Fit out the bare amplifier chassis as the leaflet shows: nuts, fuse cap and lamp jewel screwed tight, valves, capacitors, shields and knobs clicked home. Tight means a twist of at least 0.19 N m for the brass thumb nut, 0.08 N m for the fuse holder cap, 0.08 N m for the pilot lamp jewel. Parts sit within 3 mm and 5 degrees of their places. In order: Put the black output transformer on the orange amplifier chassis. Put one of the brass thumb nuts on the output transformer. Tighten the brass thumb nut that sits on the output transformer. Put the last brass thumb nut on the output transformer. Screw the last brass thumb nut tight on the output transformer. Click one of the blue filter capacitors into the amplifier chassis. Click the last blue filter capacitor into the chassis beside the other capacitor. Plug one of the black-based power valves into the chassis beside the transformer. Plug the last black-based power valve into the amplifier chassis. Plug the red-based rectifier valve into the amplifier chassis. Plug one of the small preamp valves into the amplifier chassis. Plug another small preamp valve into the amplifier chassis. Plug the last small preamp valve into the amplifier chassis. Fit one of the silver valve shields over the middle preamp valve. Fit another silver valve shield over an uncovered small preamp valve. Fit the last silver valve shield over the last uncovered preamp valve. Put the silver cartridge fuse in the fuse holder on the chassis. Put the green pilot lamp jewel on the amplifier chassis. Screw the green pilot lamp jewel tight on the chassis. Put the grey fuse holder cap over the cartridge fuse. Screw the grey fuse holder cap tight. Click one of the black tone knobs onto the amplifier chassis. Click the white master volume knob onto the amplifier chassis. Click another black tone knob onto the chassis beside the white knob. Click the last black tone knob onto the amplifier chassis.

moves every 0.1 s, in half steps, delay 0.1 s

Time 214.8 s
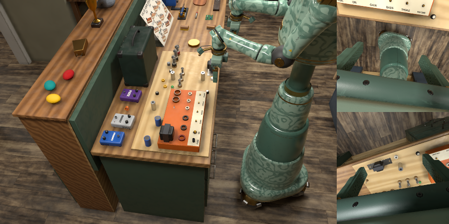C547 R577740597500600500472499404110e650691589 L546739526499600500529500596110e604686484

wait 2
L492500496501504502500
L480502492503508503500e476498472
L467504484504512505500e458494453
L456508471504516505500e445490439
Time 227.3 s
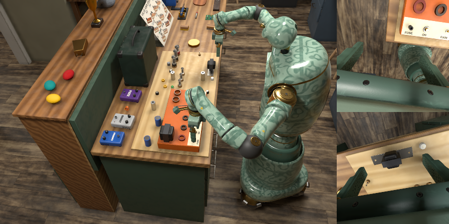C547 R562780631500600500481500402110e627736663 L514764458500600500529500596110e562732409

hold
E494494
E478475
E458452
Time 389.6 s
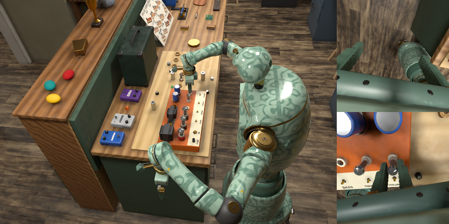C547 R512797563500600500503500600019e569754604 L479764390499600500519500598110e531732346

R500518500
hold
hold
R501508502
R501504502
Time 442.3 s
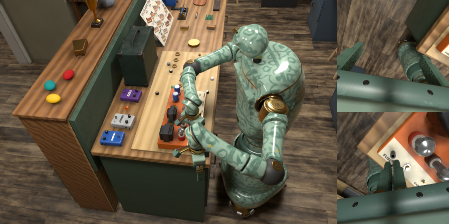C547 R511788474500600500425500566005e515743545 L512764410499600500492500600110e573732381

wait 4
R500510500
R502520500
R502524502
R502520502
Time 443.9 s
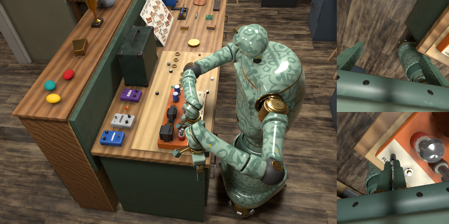C547 R511795475500600500425500566005e515748546 L512764410499600500493500600110e573732381

R499498496
R501500496
R504500497
R502500502
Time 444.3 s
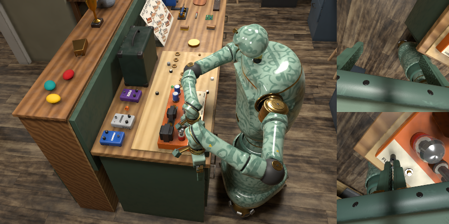C547 R511795474500600501425499566005e515748545 L512764410499600500493500600110e573732381

R502502502
R500504500
hold
hold
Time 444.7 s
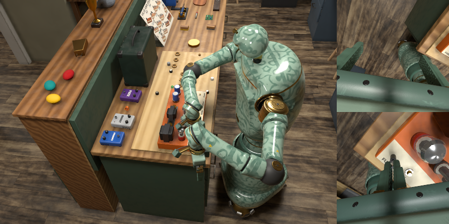C547 R511796474500600500425500566005e515748546 L512764410499600500492500600110e573732381

R502498500
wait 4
R502498498
hold
hold
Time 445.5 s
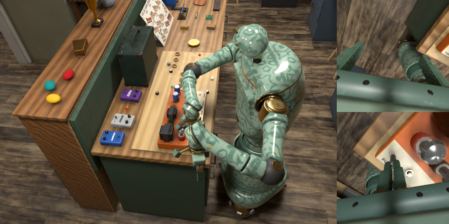C547 R511796474500600501425499566005e515748545 L512764410499600500493500600110e573732381

R502506500
R502512500
R502516500
R502516498
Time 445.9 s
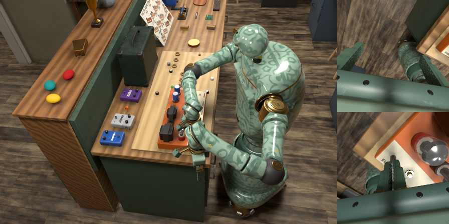C547 R511797475500600501425499566005e515749546 L512764410499600500493500600110e573732381

R502514498
R502510498500500500519
hold
hold
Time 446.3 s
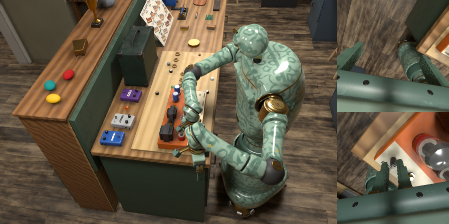C547 R511800474500600501425499566024e516751545 L512764410499600500492500600110e573732381

hold
R500494502
R500466502
R501432504
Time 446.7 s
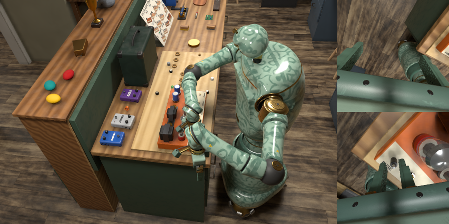C547 R511799474500600501425500566024e516751545 L512764410499600500492500600110e573732381

R498412513
R495412527500502500518
R484430566
R477454602500504500500
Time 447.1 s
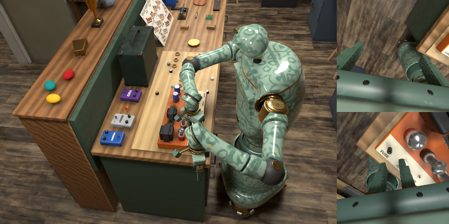C547 R510782478499600500426499567038e513739548 L512764409499600500493500600110e573732381

R473478625500506500500
R474492631502506498500
R474498631502506498500
R476498629
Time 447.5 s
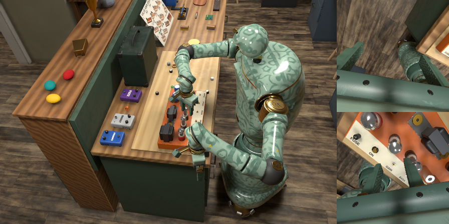C547 R504778504499600500428500570042e508735571 L512764410499600500493500600110e573732381

R476500633502504500500e515512621
R477502635502506500500
R474508633502506498500
R473516627502506498500
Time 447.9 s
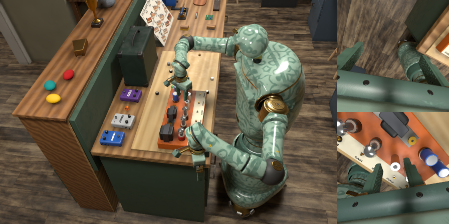C547 R499778531499600499431500572042e511737598 L512764410499600500493500600110e573732381

R473522627502506500500
R475524627504506499500
R477524626502504500500
R477524626502504500500
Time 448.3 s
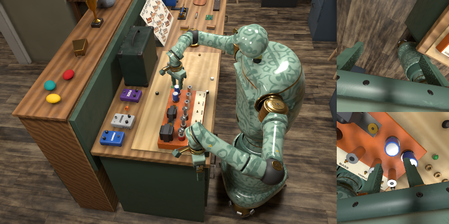C547 R493782558499600500434500575042e521742619 L512764410499600500493500600110e573732381

R477522628502506500500
R474524631502506500500
R477538616502504500500
R481558593502504500500
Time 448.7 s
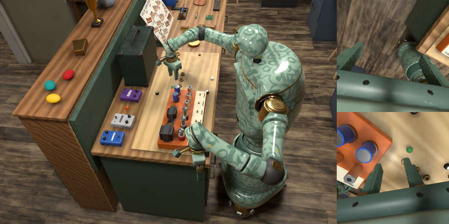C547 R488787585500600500436500577042e535746635 L512764410499600500493500600110e573732381

R490580557
R498592523
R501584504
R500562498
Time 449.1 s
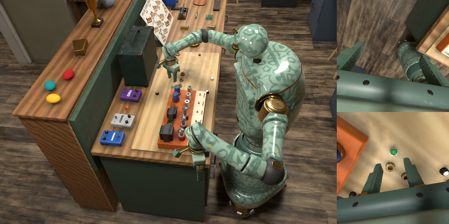C547 R487804595501600500437500578042e542754639 L512764410499600500492500600110e573732381

R498538498
R498520498
hold
hold
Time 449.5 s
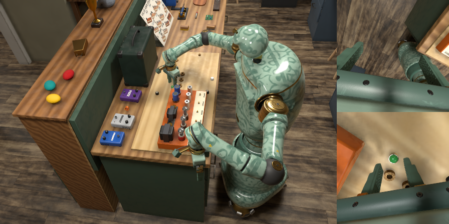C547 R486811595500600501437500578042e543758638 L512764410499600500493500600110e573732381

hold
R498514500
R496528501500500502500
R496532499
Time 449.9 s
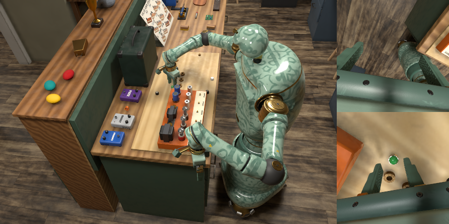C547 R486813595500600501438500578042e543758638 L512764410499600500493500600110e573732381

R498526500
R500516500
R502508500
R502502500
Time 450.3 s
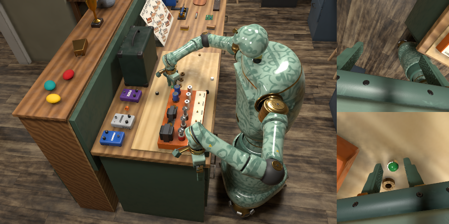C547 R485818595499600501438499578042e543761637 L512764410499600500493500600110e573732381

hold
hold
R500498500500500500468
hold
hold
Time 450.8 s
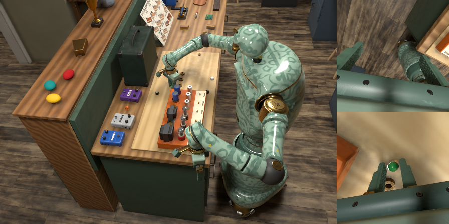C547 R485818595499600501437499578021e543761637 L512764410499600500492500600110e573732381

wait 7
R500500500
hold
hold
R500468502
R500434502
R504402497
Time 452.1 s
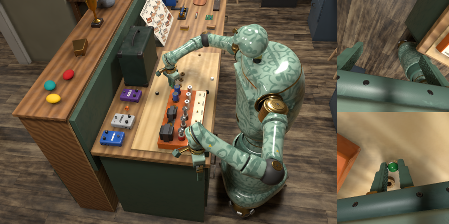C547 R485814595499600501437499578021e543760637 L512764410499600500493500600110e573732381

R506388491
R508392476
R512410457500498498500
R522436423500496498500
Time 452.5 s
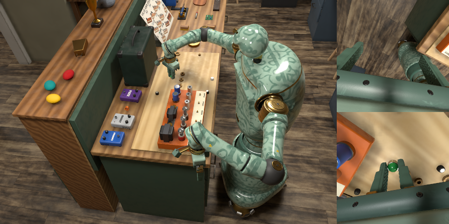C547 R486793591499600501438499578021e540751638 L512764410499600500492500600110e573732381

R531454396500494498500
R535470382500494500500
R534476380500494500500
R534478378498494498500
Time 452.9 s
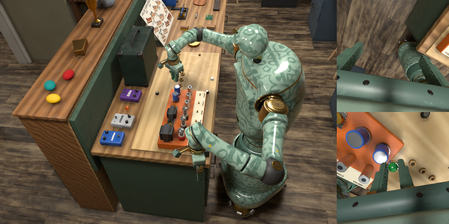C547 R492784570499600501434498575020e531745631 L512764410499600500492500600110e573732381

R530478376498494498500
R530476376498494500500
R530476380498494500500
R534478380498494500500
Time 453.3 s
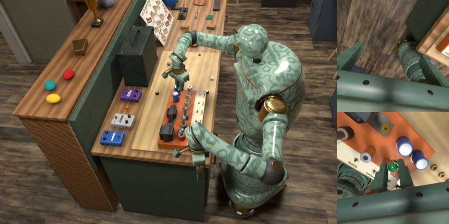C547 R498779544499600501431499573020e518740614 L512764410499600500493500600110e573732381

R534480378500494500500e462480393
R534486378498494500500
R532494376498494500500
R532504378498494500500
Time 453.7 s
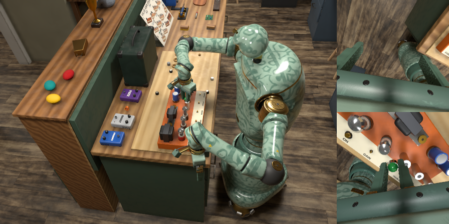C547 R505776519500600501428499570020e510735591 L512764409499600500492500600110e573732381

R534512378498494500500
R532530390
R527550405496496501500
R516572442
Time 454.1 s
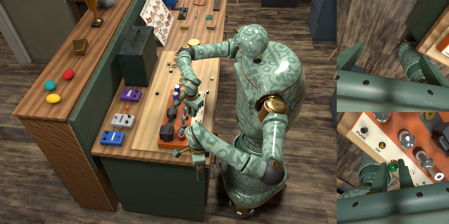C547 R512780495500600501426499567020e509735567 L512764409499600500492500600110e573732381

R506586477e506578480
R499578496498500500500e506572499
R500560502
R502534502
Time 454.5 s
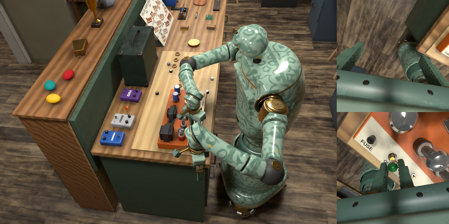C547 R513796489500600500425500566020e510748560 L512764410499600500493500600110e573732381

R502518502
R500508500
hold
hold
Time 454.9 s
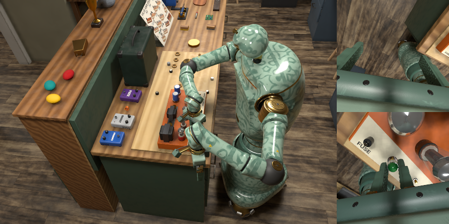C547 R513800489500600500425500566020e511752561 L512764410499600500492500600110e573732381

hold
R502504502
R504510501
R502510502
R500506500500494500500
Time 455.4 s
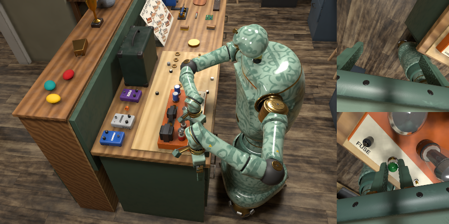C547 R514801489500600500425500566020e511753561 L512764410499600500492500600110e573732381

R502502500500466500500
R502502502500434500500
R500500502500420500500
R498500500500416500500
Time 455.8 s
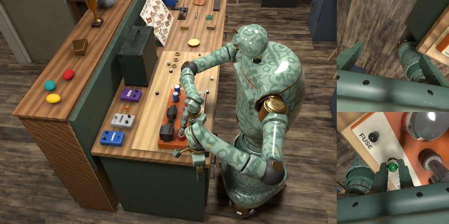C547 R513802489500600500408500539020e512756561 L512764409499600500492500600110e573732381

R500500498500418500500e511532492
R502500498500418500500
R502502502500416500500
R503504504500420502500
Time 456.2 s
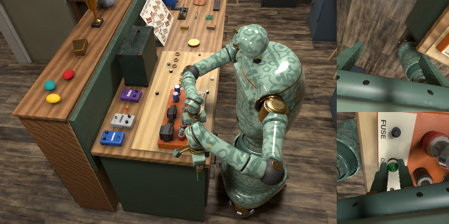C547 R513802489500600500402500479020e514762559 L512764410499600500493500600110e573732381

R502506502500450502500
R500508500500482500500
hold
hold
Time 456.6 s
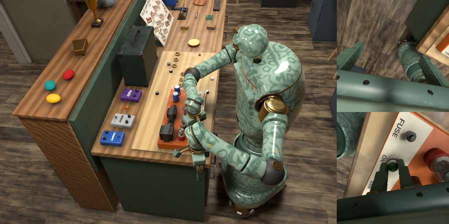C547 R513803489500600500413500450020e515766558 L512764410499600500493500600110e573732381

hold
R500504500500550500500
R500504500500598500500e491480508
R500504500500618500500
R500504500500620500500
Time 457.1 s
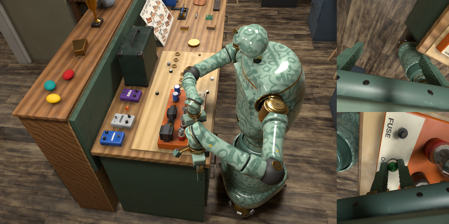C547 R513803489500600500402500482020e514764559 L512764410499600500493500600110e573732381

R500504500500620500500
R500504502500620500500
R500504502500622500500e491468504
R500504502502620500500
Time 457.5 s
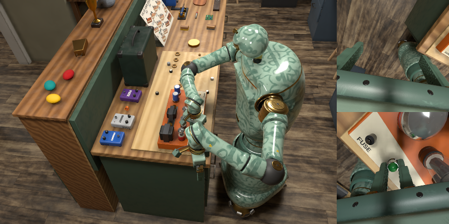C547 R514803489500600500422500563020e512756561 L512764410499600500493500600110e573732381

R500504502500622500500
R500504502500620500500
R500504502500622500500
R500504502500622500500
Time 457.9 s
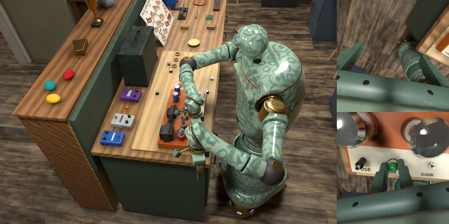C547 R514803489499600500497500600020e510748561 L512764410499600500493500600110e573732381

R500504502500622498500
R500504502500622498500
R500504502502620500500e501468494
R500504502502620500500
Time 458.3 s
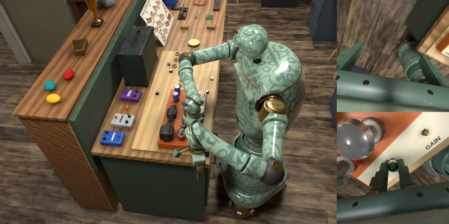C547 R514803488500600500574500567020e510739561 L512764410499600500492500600110e573732381

R500504502500622500500
R500504502500622500500
R500504502500620500500
R500504502502620500500
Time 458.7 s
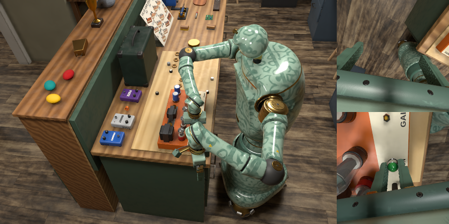C547 R514803488500600500599500487020e510731559 L512764410499600500493500600110e573732381

R500504502500620500500
R500502502500620500500
R500502502500620500500
R502502502500622500500
